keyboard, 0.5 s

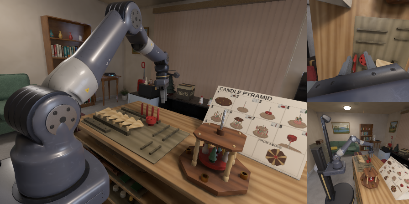R 78 241 827, 16 99 -5, -28 0 -96, 38. Base. Camera 1287, 2 30 95, 100 -7 0

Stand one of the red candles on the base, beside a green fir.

> a22 f22 w33 e5 j1
